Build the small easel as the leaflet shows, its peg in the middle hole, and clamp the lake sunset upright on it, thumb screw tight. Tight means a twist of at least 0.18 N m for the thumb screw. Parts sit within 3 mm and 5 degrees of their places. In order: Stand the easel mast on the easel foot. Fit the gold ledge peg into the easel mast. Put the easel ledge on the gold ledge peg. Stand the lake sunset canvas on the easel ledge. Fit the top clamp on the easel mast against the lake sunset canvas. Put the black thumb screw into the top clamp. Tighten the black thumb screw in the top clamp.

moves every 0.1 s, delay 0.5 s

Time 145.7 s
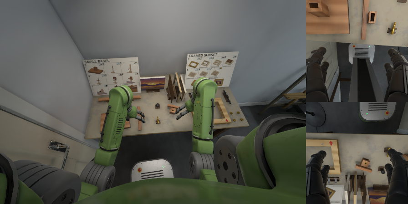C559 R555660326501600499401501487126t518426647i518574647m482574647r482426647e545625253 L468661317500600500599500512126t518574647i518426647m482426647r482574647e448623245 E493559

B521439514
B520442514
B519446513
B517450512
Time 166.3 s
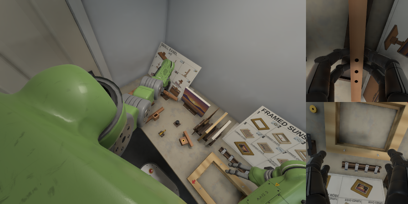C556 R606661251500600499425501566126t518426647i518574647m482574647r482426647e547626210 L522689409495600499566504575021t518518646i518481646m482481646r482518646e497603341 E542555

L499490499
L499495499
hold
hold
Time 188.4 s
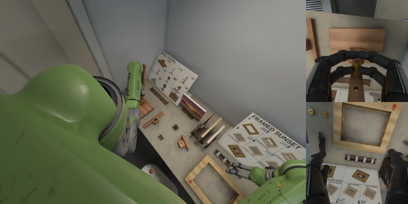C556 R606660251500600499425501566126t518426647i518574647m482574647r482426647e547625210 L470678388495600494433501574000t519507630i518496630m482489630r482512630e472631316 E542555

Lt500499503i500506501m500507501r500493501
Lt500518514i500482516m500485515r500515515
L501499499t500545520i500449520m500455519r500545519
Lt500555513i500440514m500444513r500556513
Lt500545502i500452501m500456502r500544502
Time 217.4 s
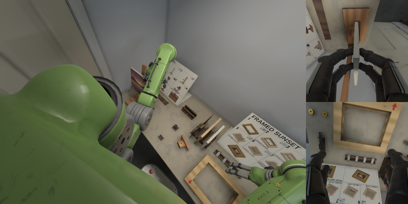C556 R606661251500600499425501566126t518426647i518574647m482574647r482426647e547625210 L491635382462590519427483434005t519509645i518488645m482488645r482509645e485604305 E542555

L501503497502500501500
hold
L499500498
hold
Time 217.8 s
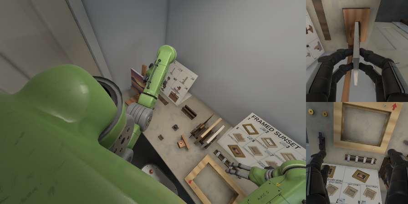C556 R606661251500600499425501566126t518426647i518574647m482574647r482426647e547625210 L491637382461590519427483434005t519509645i518488645m482488645r482509645e485605305 E542555

hold
Lt500483491i500526487m500527486r500473484
Lt500494497i500509496m500510496r500490495
Lt500501500i500499500m500499500r500501500
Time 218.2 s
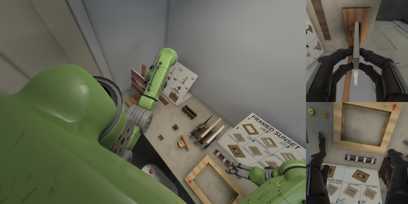C556 R606661251500600499425501566126t518426647i518574647m482574647r482426647e547625210 L492638382460589520427483433005t519509645i518488645m482488645r482509645e485607303 E542555

Lt500501500
Lt500501500i500499500m500499500r500501500
Lt500501500i500499500m500499500r500501500
Lt500506500i500495500m500495500r500506500
Lt500514500i500487500m500488500r500514500
Lt500514500m500487500r500514500
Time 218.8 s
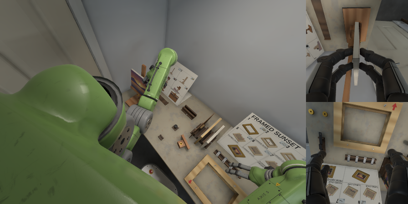C556 R606661251500600499425501566126t518426647i518574647m482574647r482426647e547625210 L492638382460589521427483433010t519511646i518485645m482486646r482511646e485607303 E542555

Lt500508501i500493501m500493501r500509501
Li500499501m500499501
hold
L500498499r500499500
L504489497i500501500
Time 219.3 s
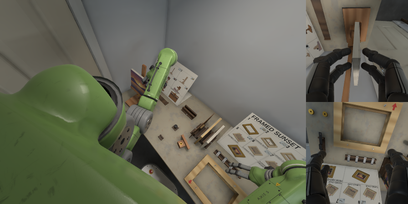C556 R606661251500600499425501566126t518426647i518574647m482574647r482426647e547625210 L492638382460589520428483433029t519522646i518477646m482478646r482521646e485607303 E542555

L509479495t500501500i500499500m500499500r500501500e506489504
L514473493499501501500e508487505
L520474492498504501500t500502500i500498500m500498500r500502500
L529487493495513502500t500504500i500496500m500496500r500504500
L538504494492522503500t500502500i500498500m500498500r500502500
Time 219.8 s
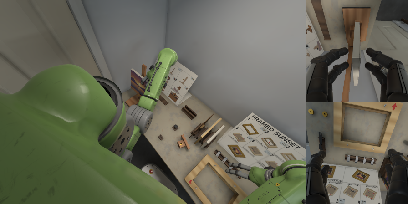C556 R606661251500600499425501566126t518426647i518574647m482574647r482426647e547625210 L492638382460589520428483433037t519526647i518473647m482474647r482527647e485607303 E542555

L542518492490527503500t500505500i500495500m500495500r500505500
L542526488489528502500t500502500i500498500m500498500r500502500
L541531481489528502500t500505500i500494500m500494500r500506500
L540533475488528502500t500501500i500498500m500498500r500502500
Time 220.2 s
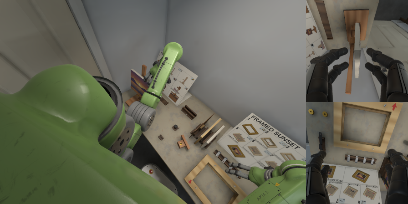C556 R606661251500600499425501566126t518426647i518574647m482574647r482426647e547625210 L498629379460589520426481435039t519527647i518473647m482473647r482527647e488602304 E542555

L538534467488527501500t500504500i500495500m500495500r500505500
L535533461487526500500i500497500
L531530456487526500500
L528527453487526500500
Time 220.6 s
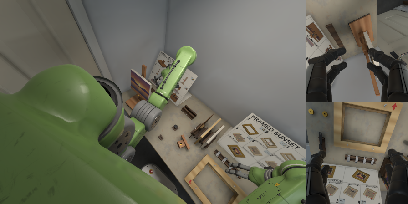C556 R606661251500600499425501566126t518426647i518574647m482574647r482426647e547625210 L515635376463590522410471469048t519532647i518468647m482469647r482531647e493602304 E542555

L524524449487526500500
Re501501501 L520521447487525499500e495504482
L516521447487525499500e493505482
L513523446486525499500e492508484
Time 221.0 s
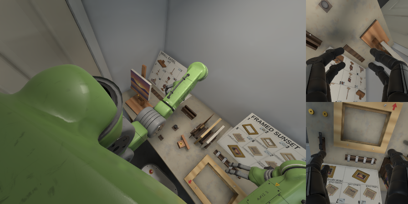C556 R606661251500600499425501566126t518426647i518574647m482574647r482426647e546625210 L532649363469593519407466512055t519536647i518464647m482465647r482536647e497608299 E542555

L509525447486526498500e491510485
L505527449486526498500e488511485
L501533453486525498500e487513487
R499499500 L497538458487523497500e487517489
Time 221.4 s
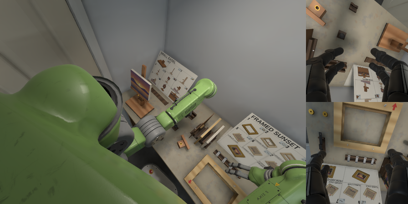C556 R606662251500600499425501566126t518426647i518574647m482574647r482426647e546626210 L543660342474596512419472551057t519536647i518463647m482463647r482537647e496611292 E542555

L494540469491516498500
L492537480495509498500
L493527489497504499500
L495517495
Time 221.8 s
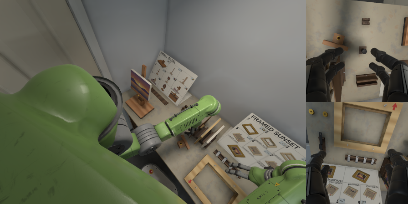C556 R606661251500600499425501566126t518426647i518574647m482574647r482426647e547626210 L548671320478598503445485582057t519536647i518463647m482463647r482537647e492615285 E542555

L498507499
L498502499500500499500
hold
hold
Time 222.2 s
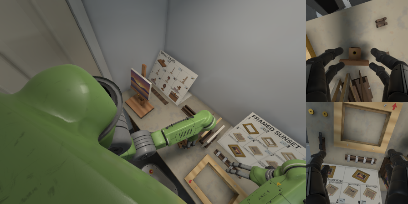C556 R606660252500600499425501566126t518426647i518574647m482574647r482426647e547625211 L546686306480598495467498595057t519536647i518463647m482463647r482537647e487621281 E542555

hold
hold
L500500501
L499500501
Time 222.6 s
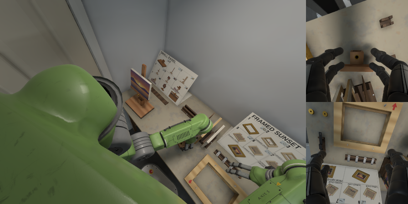C556 R606660251500600499425501566126t518426647i518574647m482574647r482426647e547625211 L545691305480598494469500595057t519536647i518463647m482463647r482537647e486623280 E542555

hold
hold
hold
L497509498
L495518497
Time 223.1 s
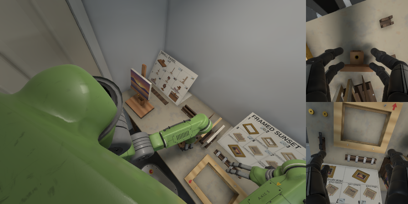C556 R606660252500600499425501566126t518426647i518574647m482574647r482426647e547625211 L545691305481598494469500595057t519536647i518463647m482463647r482537647e486624280 E542555

L493522496
L493520496
L494517497
L495513498
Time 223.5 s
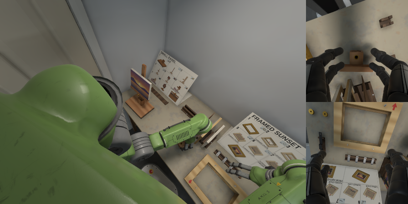C556 R606660251500600499425501566126t518426647i518574647m482574647r482426647e547625211 L545691305481598494469500595057t519536647i518463647m482463647r482537647e486624280 E542555

L497509499
L498506500
L499503500
hold
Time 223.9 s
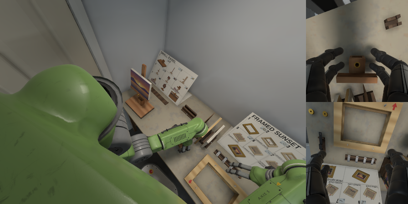C556 R606660251500600499425501566126t518426647i518574647m482574647r482426647e547625211 L543700304480598494469500595057t519536647i518463647m482463647r482537647e484627280 E542555

hold
Lt500497500i500503500m500503500r500497500
Lt500491500i500508500m500509500r500491500
Lt500498500i500502500m500502500r500498500
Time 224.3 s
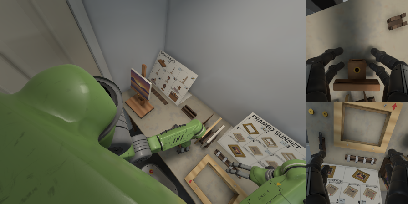C556 R606660252500600499425501566126t518426647i518574647m482574647r482426647e547625211 L542704304480598494469500595057t519536647i518463647m482463647r482537647e483629279 E542555

Lt500491498i500513498m500513497r500487497
Lt500497500i500502500m500503500r500497500
Lt500495500i500505500m500505500r500495500
Lt500496499i500507499m500508499r500492499
Lt500486495i500521493m500522493r500478493
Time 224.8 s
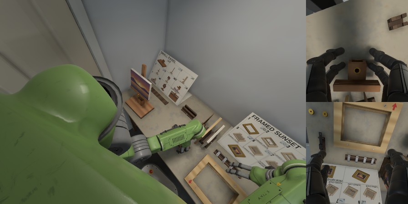C556 R606660251500600499425501566126t518426647i518574647m482574647r482426647e547625211 L542704303481598494469500595048t519531647i518467647m482468647r482532647e483629279 E542555

Lt500485494i500523492m500525491r500475491
Lt500483493i500525489m500533486r500467486
Lt500487494i500519490m500537482r500463482
Li500512494m500538482r500462482
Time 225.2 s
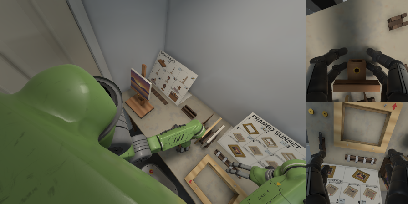C556 R606660251500600499425501566126t518426647i518574647m482574647r482426647e547625211 L542704303481598494469500595038t519526647i518473646m482472647r482528647e483629279 E542555

hold
Lt500493497i500509496
hold
Li500509495
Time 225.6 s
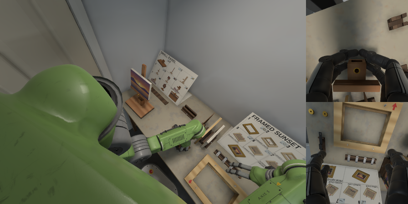C556 R606660251500600499425501566126t518426647i518574647m482574647r482426647e547625211 L542704303480598494469500595000t519510640i518498638m482474646r482526646e483629279 E542555

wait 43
L499495500
L499491499
L499487500
L498485500
L498484500
L499485500
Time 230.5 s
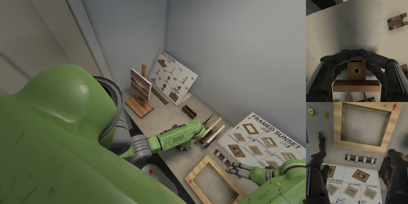C556 R606660251500600499425501566126t518426647i518574647m482574647r482426647e547625211 L542704303480598494469500595000t519509640i518498638m482474646r482526646e483629279 E542555

L500491500
hold
hold
L499499500
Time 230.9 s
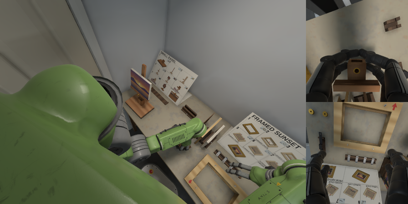C556 R606660251500600499425501566126t518426647i518574647m482574647r482426647e547625211 L541699303481598494469500595000t519509640i518498638m482474646r482526646e482627279 E542555

hold
hold
hold
hold
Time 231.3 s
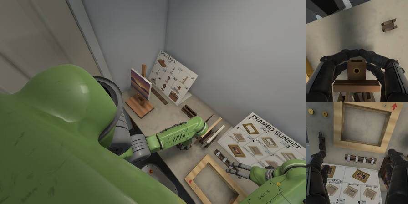C556 R606660251500600499425501566126t518426647i518574647m482574647r482426647e547625211 L541696304481598494469500595000t519509640i518498638m482474646r482526646e482626279 E542555

hold
hold
hold
hold
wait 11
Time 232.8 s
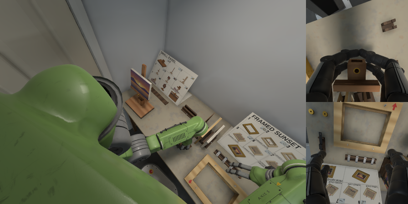C556 R606660251500600499425501566126t518426647i518574647m482574647r482426647e547625211 L541696304480598494469500595000t519509640i518498638m482474646r482526646e482626279 E542555

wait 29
L499490500
L499480501
L499467504502501501500
L499457509505503502500
L502451517509506502500
L503450524513508504500
L503453530517510506500e512479502
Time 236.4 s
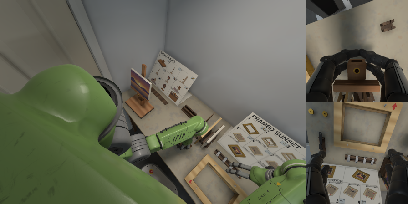C556 R606660251500600499425501566126t518426647i518574647m482574647r482426647e547625211 L541693304481598494469500595000t519509640i518498638m482474646r482526646e482626279 E542555

L503455535520512507500e512487502
Re500499500 L503459537522513508500e511497501
Re500498500 L502461539524514509500e509502500
L501463541525514509500
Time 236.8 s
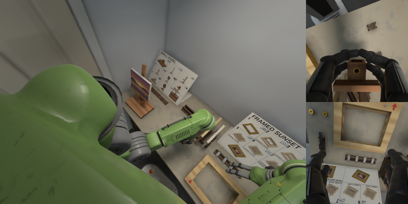C556 R606660251500600499425501566126t518426647i518574647m482574647r482426647e547625211 L542675310479598505474490596000t519509640i518498638m482474646r482526646e483618279 E542555

L500464544525514510500
L500466545524513511500
L501467546523512510500
L501468547522512510500
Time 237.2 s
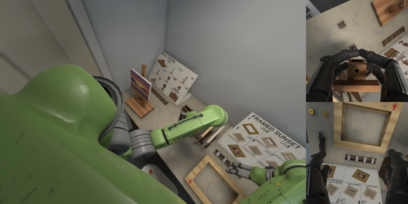C556 R606660251500600499425501566126t518426647i518574647m482574647r482426647e547625211 L543657325473589536493461592000t519509640i518498638m482474646r482526646e487613280 E542555

L501470547521512511500
L498471548521512512500
L496471549521511511500
L495472549521511511500
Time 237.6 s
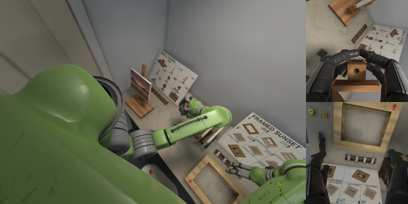C556 R606660251500600499425501566126t518426647i518574647m482574647r482426647e547624211 L544641345472568568517434573000t519509640i518498638m482474646r482526646e489613280 E542555

L495473547520511512500
L495474547519511513500
L494473547519511513500
L490472548519511514500
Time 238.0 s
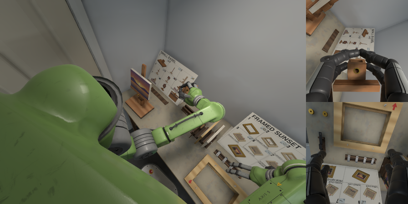C556 R606660251500600499425501566126t518426647i518574647m482574647r482426647e547624210 L544628366476541588539421547000t519509640i518498638m482474646r482526646e489617281 E542555

L486472548519510515500
L483472547518510515500
L481471545517511516500
L477469543517512519500
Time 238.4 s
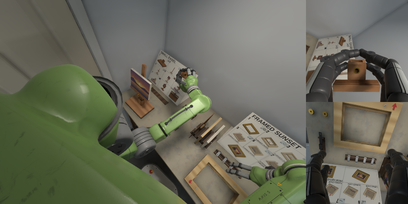C556 R606660251500600499425501566126t518426647i518574647m482574647r482426647e547624210 L543616387485512598558420518000t519509640i518498638m482474646r482526646e487620284 E542555

L472468540517512520500
L464467533515513522500
L457469524513514524500
L451472510509515525500
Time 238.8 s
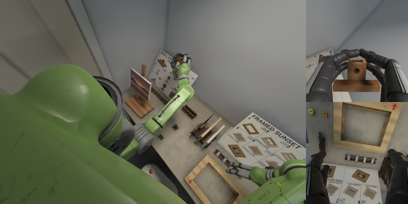C556 R606660251500600499425501566126t518426647i518574647m482574647r482426647e547624210 L538603407499484599574434490000t519509640i518498638m482474646r482526646e485623289 E542555

L446476496505515526500
L446483482501516524500
L447490473496517522500
L451502466491518518500
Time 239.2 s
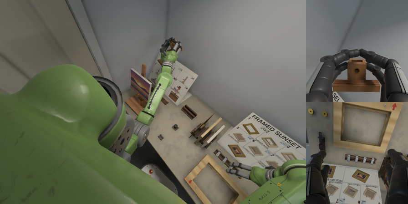C556 R606660251500600499425501566126t518426647i518574647m482574647r482426647e547624210 L526589423524466591586463464000t519509640i518498638m482474646r482526646e481625295 E542555

L456512463489517515500
L465525466490513510500
L473533472492509506500
L483531482495506503500
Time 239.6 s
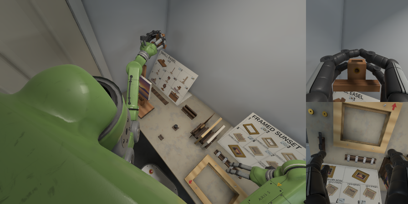C556 R606660251500600499425501566126t518426647i518574647m482574647r482426647e547624210 L506581420554475580582496443000t519509640i518498638m482474646r482526646e472626298 E542555

L491524490
L497516496
L499510498
L499504499
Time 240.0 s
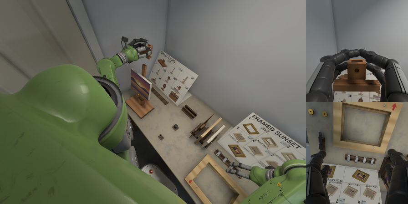C556 R606660251500600499425501566126t518426647i518574647m482574647r482426647e547624210 L489589406572497569569501428000t519509640i518498638m482474646r482526646e465623296 E542555

hold
hold
hold
hold
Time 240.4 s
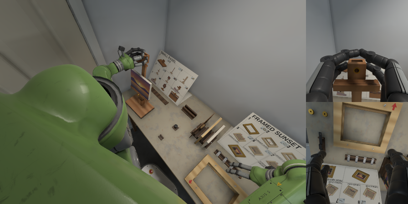C556 R606660251500600499425501566126t518426647i518574647m482574647r482426647e547624210 L486598402575500567567501425000t519509640i518498638m482474646r482526646e464625293 E542555

hold
L500498497
hold
L500499497
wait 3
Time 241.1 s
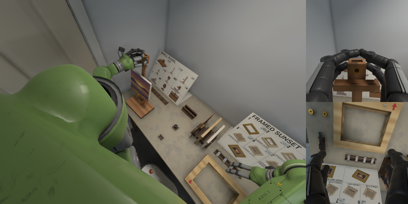C556 R606660251500600499425501566126t518426647i518574647m482574647r482426647e547624210 L486599402575500566566500425000t519509640i518498638m482474646r482526646e464626293 E542555

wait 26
L499502499
L499505498
L499507498500500499500
L499506498
L498505498
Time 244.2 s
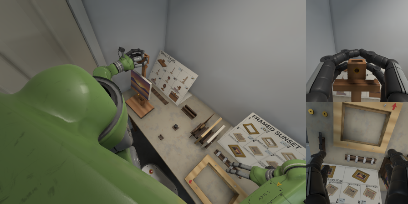C556 R606660251500600499425501566126t518426647i518574647m482574647r482426647e547624210 L486599402575500566566500425000t519509640i518498638m482474646r482526646e464626292 E542555

L498505498
L499505498
L499507498
hold
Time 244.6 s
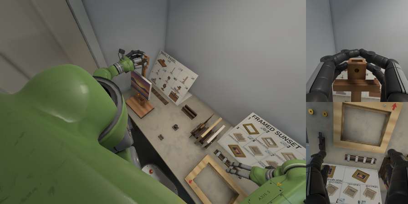C556 R606660251500600499425501566126t518426647i518574647m482574647r482426647e547624210 L486601402575500566566500425000t519509640i518498638m482474646r482526646e464626292 E542555

hold
hold
hold
Lr500464483
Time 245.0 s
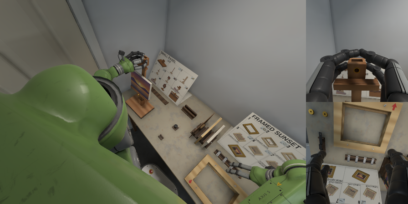C556 R606660252500600499425501566126t518426647i518574647m482574647r482426647e547624211 L485602402575499566566500425000t519509640i518498638m482474646r482526646e464627292 E542555

hold
Lm500534484r500466484
Lr500466484
hold
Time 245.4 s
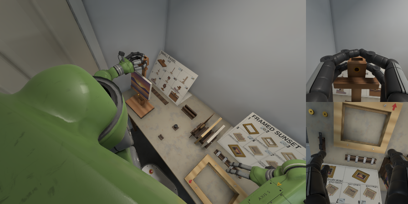C556 R606660252500600499425501566126t518426647i518574647m482574647r482426647e547624211 L485603401575499567567500425000t519509640i518498638m482476645r482524645e464627291 E542555

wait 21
L501498500
L502493500499500501500
L502491501497500503500
L501492500496499505500
L501494499496499506500
L501496498497499505500
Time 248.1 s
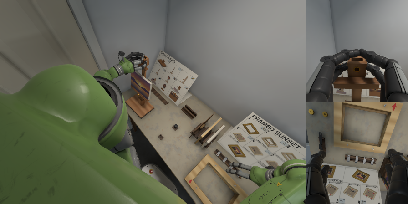C556 R606660252500600499425501566126t518426647i518574647m482574647r482426647e547624211 L485603401575499567567500425000t519509640i518498638m482477645r482523645e464627291 E542555

L500496498498500503500m500535483
L500497498498500503500
hold
Lr500464483
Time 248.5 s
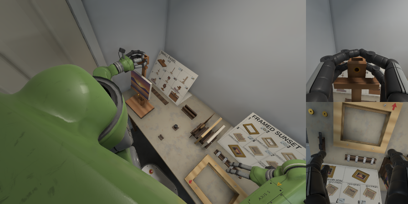C556 R606660251500600499425501566126t518426647i518574647m482574647r482426647e547624210 L486601402574505567567500426000t519509640i518498638m482477645r482524645e464625292 E542555

hold
hold
hold
hold
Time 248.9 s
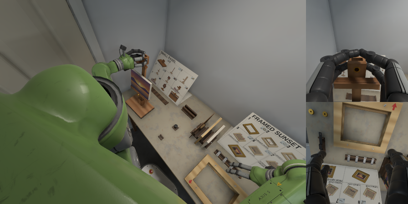C556 R606660251500600499425501566126t518426647i518574647m482574647r482426647e547624210 L486600402573512567567501426000t519509640i518498638m482476645r482525645e464624294 E542555

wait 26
L500502498499500500500
L500504499499500501500
L500504499499500501500
L500504498
L500504498
L499504498
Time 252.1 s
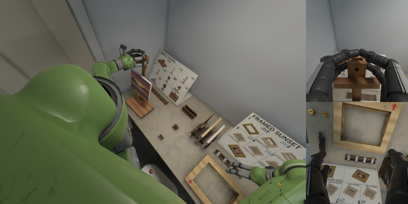C556 R606660251500600499425501566126t518426647i518574647m482574647r482426647e547624210 L486600402573512567567501426000t519509640i518498638m482474646r482526646e464624293 E542555

L499503498
L499503498
L499504498
L499504498
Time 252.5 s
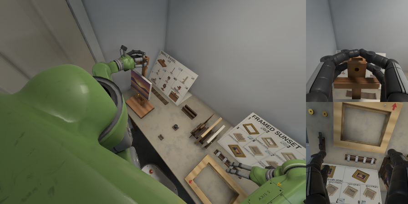C556 R606660251500600499425501566126t518426647i518574647m482574647r482426647e547624210 L486602402573514567567501426000t519509640i518498638m482474646r482526646e464624293 E542555

L499502498
hold
hold
hold
